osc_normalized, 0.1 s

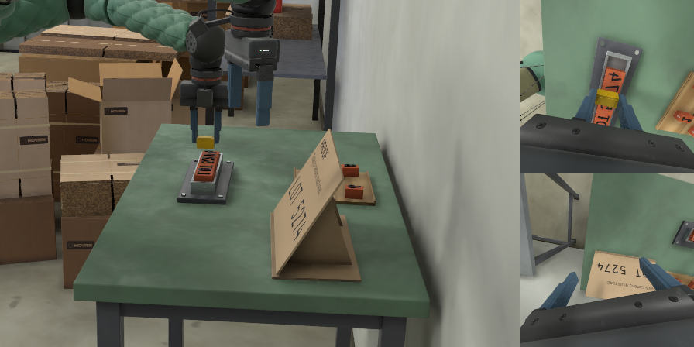R 623 -400 279, 0 0 -100, 0 100 0, 110. L 715 60 96, 0 -1 -100, 91 -42 1, 37. Camera 98 -1664 625, 38 87 -32, 92 -39 4

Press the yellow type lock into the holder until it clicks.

[0.000, 0.000, 0.000, 0.000, 0.000, 0.000, -1.00, 0.056, 0.083, -0.014, 0.000, 0.000, 0.000, 0.53]
